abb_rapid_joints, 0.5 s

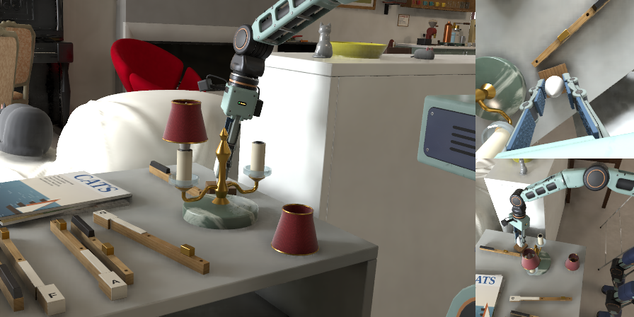R joints 0 81 20 40 -11 56 -64, 721 129 63, 5 19 -98, 95 -31 -1, 33. Torso joints 430. Camera -404 650 384, 87 -43 -23, -43 -90 5
MoveAbsJ [0.4,81.0,19.9,40.4,-10.6,55.9,-64.0], vmax, fine, tool0;
g_MoveTo 33.3;
Set_torso [430.0];

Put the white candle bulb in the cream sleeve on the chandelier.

MoveAbsJ [2.9,69.8,20.2,54.6,-10.1,53.3,-62.4], vmax, fine, tool0;
g_MoveTo 31.2;
